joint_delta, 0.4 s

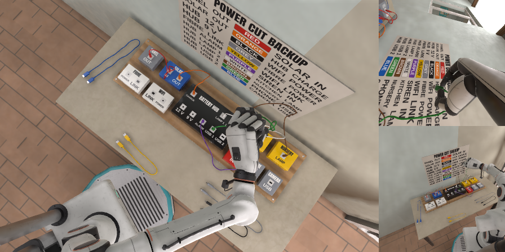R joints 13 19 92 -60 -76 28, 802 71 449, 91 27 -32, -14 92 38, 2, tips 25 49 155, 26 80 157, 9 65 88, -14 61 79, -31 59 72. Torso joints 487. Base. Camera 529 49 1277, 7 13 -99, 86 -51 0

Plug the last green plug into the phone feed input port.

R559592408449426473498t501510495i502491495m500500500r500500500l501499501
